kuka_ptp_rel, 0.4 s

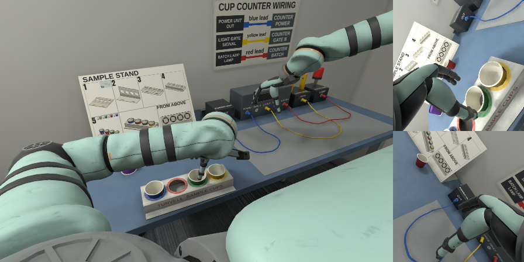R joints 123 82 -120 113 -112 42 -143, 540 -262 167, 0 0 -100, 97 26 0, 81, tips 12 -11 103, 18 89 104, 3 89 106. L joints 78 37 -72 124 76 -124 124, 448 36 80, 12 17 -98, -97 21 -9, 66, tips 13 0 104, 18 -78 105, 3 -78 106. Torso joints 213. Base. Camera 53 185 444, 80 -31 -51, -38 -93 -4

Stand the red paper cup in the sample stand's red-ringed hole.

L: PTP_REL {A1 0.26, A2 1.68, A3 5.61, A4 -7.58, A5 -1.74, A6 11.17, A7 -13.94}
L: GRIP(65.7)
